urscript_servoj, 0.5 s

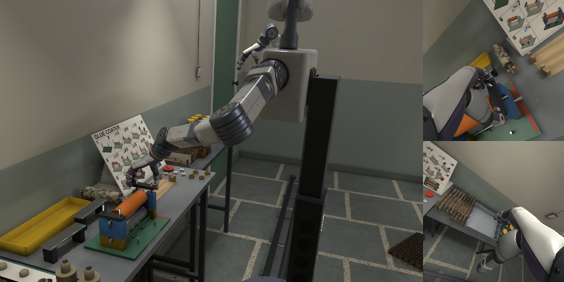R joints 2 70 52 131 86 -112 26, 340 -422 515, 0 0 -100, 100 0 0, 96, tips 15 -12 123, 21 106 124, 4 106 125, -13 107 122, -28 104 102. L joints -13 76 -17 113 32 -41 53, 446 420 149, 2 0 -100, -100 -9 -2, 81, tips 14 -1 124, 21 -97 125, 5 -98 125, -13 -92 122, -28 -93 107. Torso joints 903. Base. Camera -241 1412 701, 37 -88 -30, -91 -40 4
servoj([0.0283, 1.2138, 0.9044, 2.2833, 1.5089, -1.9501, 0.4504]) # right
rq_move(0) # right
set_thumb([0.015, -0.012, 0.123]) # right
set_index([0.021, 0.106, 0.124]) # right
set_middle([0.004, 0.106, 0.125]) # right
set_ring([-0.013, 0.107, 0.122]) # right
set_little([-0.028, 0.104, 0.102]) # right
servoj([-0.2203, 1.3210, -0.2954, 1.9805, 0.5654, -0.7192, 0.9173]) # left
rq_move(39) # left
set_thumb([0.014, -0.001, 0.124]) # left
set_index([0.021, -0.097, 0.125]) # left
set_middle([0.005, -0.098, 0.125]) # left
set_ring([-0.013, -0.092, 0.122]) # left
set_little([-0.028, -0.093, 0.107]) # left
set_torso([0.903])
set_base([0.000, 0.000, 0.0000])

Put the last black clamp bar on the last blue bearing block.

servoj([-0.2105, 1.2876, -0.3106, 1.9600, 0.5453, -0.7156, 0.9025]) # left
rq_move(79) # left
set_thumb([0.015, -0.031, 0.122]) # left
set_index([0.021, -0.077, 0.126]) # left
set_middle([0.004, -0.086, 0.125]) # left
set_little([-0.028, -0.094, 0.107]) # left
set_base([0.000, 0.000, -0.0001])
